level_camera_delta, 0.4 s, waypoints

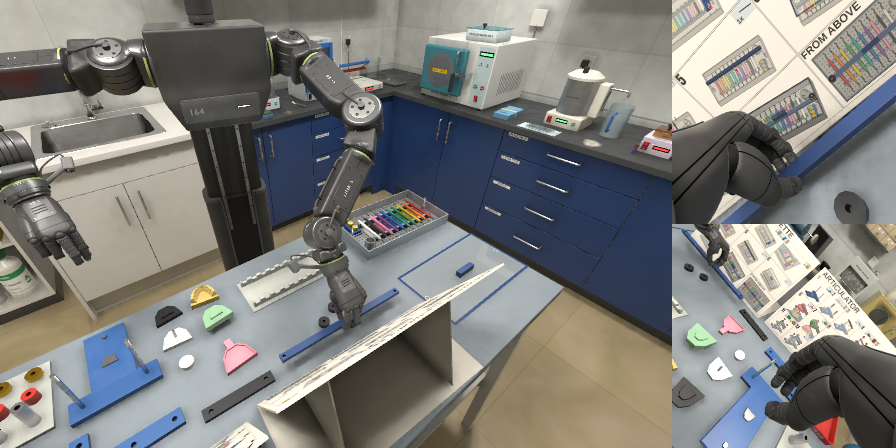R -477 405 451, 1 100 1, 75 0 -66, 13, tips 13 26 105, 20 52 106, 5 52 105, -8 34 55, -18 33 50. L 16 601 452, 1 100 -1, -58 1 81, 11, tips 13 -27 104, 20 -51 105, 5 -51 105, -8 -34 51, -17 -33 46. Base. Camera 647, 0 60 80, 100 0 0

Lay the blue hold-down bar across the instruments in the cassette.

R500500500500500500500t500500500i500500500m500501500r500500500l500500500 L533462589501501500489t501483494i499508497m500509496r500500498l500500498 B500500500
